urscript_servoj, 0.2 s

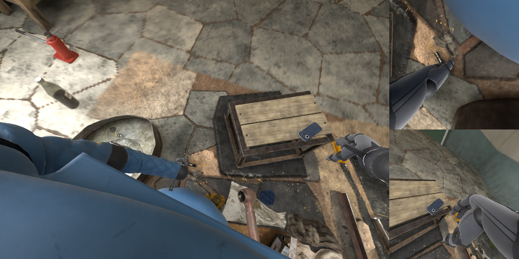R joints 109 66 -119 119 -156 64 -75, 600 -359 448, 0 0 -100, 91 -42 0, 50, tips 17 13 124, 27 80 125, 6 80 124, -13 41 66. L joints 41 10 -87 49 -6 -57 14, 367 203 85, 4 80 -60, -40 56 72, 28, tips 58 -103 74, 33 -143 96, 6 -152 102, -22 -144 97. Torso joints 5. Camera 295 22 964, 32 15 -93, 42 -91 0
servoj([1.9064, 1.1597, -2.0696, 2.0789, -2.7166, 1.1115, -1.3037]) # right
rq_move(122) # right
set_thumb([0.017, 0.013, 0.124]) # right
set_index([0.027, 0.080, 0.125]) # right
set_middle([0.006, 0.080, 0.124]) # right
set_ring([-0.013, 0.041, 0.066]) # right
servoj([0.7095, 0.1667, -1.5147, 0.8513, -0.1042, -0.9906, 0.2500]) # left
rq_move(181) # left
set_thumb([0.058, -0.103, 0.074]) # left
set_index([0.033, -0.143, 0.096]) # left
set_middle([0.006, -0.152, 0.102]) # left
set_ring([-0.022, -0.144, 0.097]) # left
set_torso([0.005])

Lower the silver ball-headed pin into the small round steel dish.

set_thumb([0.017, 0.014, 0.124]) # right
set_index([0.026, 0.080, 0.125]) # right
set_middle([0.006, 0.079, 0.124]) # right
servoj([0.6988, 0.1908, -1.5051, 0.8774, -0.1020, -1.0078, 0.2623]) # left
rq_move(183) # left
set_index([0.033, -0.142, 0.097]) # left
set_middle([0.006, -0.150, 0.104]) # left
